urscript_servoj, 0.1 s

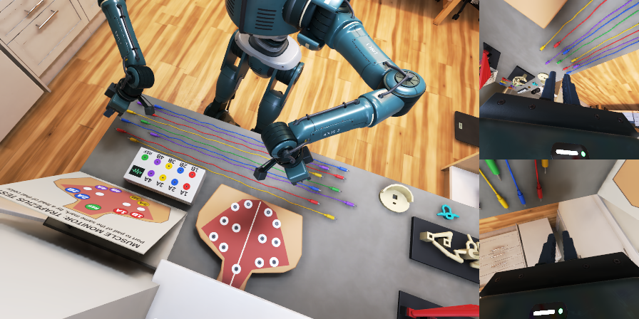R joints 102 22 -125 88 61 -79 -42, 593 -224 924, 48 -51 -71, 84 51 20, 15. L joints 105 57 -108 93 86 -113 -8, 431 410 1007, -27 43 -86, -68 -72 -14, 15. Torso joints 392. Base. Camera 747 370 1632, -36 -18 -92, -58 81 6
servoj([1.7821, 0.3883, -2.1894, 1.5348, 1.0580, -1.3764, -0.7407]) # right
rq_move(220) # right
servoj([1.8365, 0.9886, -1.8768, 1.6314, 1.4982, -1.9697, -0.1418]) # left
rq_move(221) # left
set_torso([0.392])
set_base([0.000, 0.000, 0.0000])

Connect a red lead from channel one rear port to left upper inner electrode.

servoj([1.7301, 0.3002, -2.1872, 1.4206, 1.1187, -1.4581, -0.7401]) # right
servoj([1.8116, 0.9953, -1.9336, 1.6596, 1.4125, -1.9611, -0.2558]) # left
set_base([0.000, 0.000, 0.0001])
